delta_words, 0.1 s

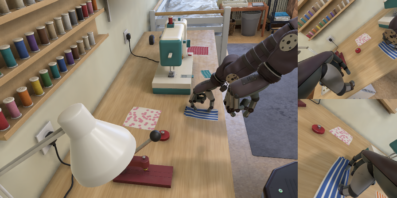R 191 653 888, 0 100 0, -94 0 35, 27, tips 15 12 140, 15 73 141, 7 35 79, -9 32 70, -22 31 62. L 249 470 602, 0 100 0, 98 0 -19, 8, tips 15 -24 139, 15 -60 141, 7 -35 80, -9 -32 70, -22 -32 62. Camera 674, -5 55 84, 100 8 0

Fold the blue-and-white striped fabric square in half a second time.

R down 7 tipaway 0 open 1t500498500i500499500m500500500r500500500l500500500 L right 0t500501500i500501500m500499499r500500500l500500500
